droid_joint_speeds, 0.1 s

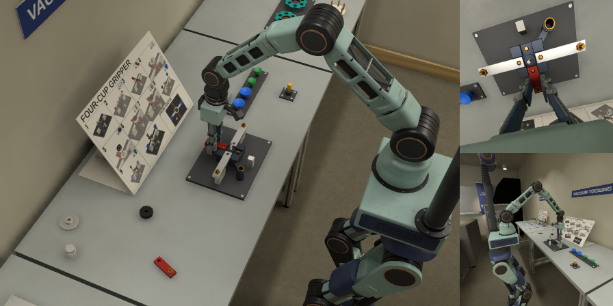R joints -1 45 -4 93 5 41 -6, 569 -13 72, 0 1 -100, -1 100 1, 21. Torso joints 388. Base. Camera 110 1099 1424, 22 -61 -76, -92 -38 4

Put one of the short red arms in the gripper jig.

[-0.01, 0.00, -0.01, 0.00, -0.01, 0.01, 0.01, 0.74, 0.000, 0.000, 0.000, 0.00]
